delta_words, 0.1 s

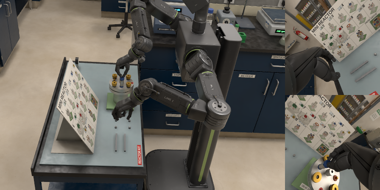R -28 926 1492, 0 100 0, -100 0 -4, 3, tips 13 31 104, 20 47 105, 5 47 105, -9 34 56, -18 32 50. L -9 940 1163, 0 100 0, 100 0 4, 33, tips 12 -17 104, 20 -62 106, 5 -62 105, -8 -34 55, -18 -33 50. Base. Camera 1146, 5 57 82, 100 -8 0

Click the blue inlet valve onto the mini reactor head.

R down 9 close 1t500500500i501500500m499500500r500499499l500500500 L right 0 close 1t500500500i500500500m500500500l500500500 B500500500
